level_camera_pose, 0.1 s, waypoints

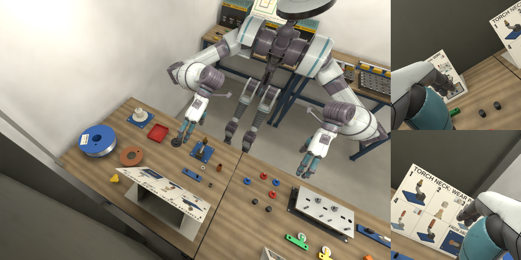R 32 682 502, -8 99 -12, -58 -14 -80, 119, tips 21 -14 152, 30 130 154, 6 130 155. L 524 706 371, -7 99 -13, 44 14 89, 119, tips 21 14 152, 30 -130 154, 6 -130 154. Base. Camera 1000, 5 80 59, 100 -6 0
R508671376492599488442486420119t500500500i500500500m500500500 L631676343493599487544514589119t500500500i500500500m500500500 B500500500

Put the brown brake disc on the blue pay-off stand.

R508671375492599489442486420119 L631677342494599487543514589119 B532519423
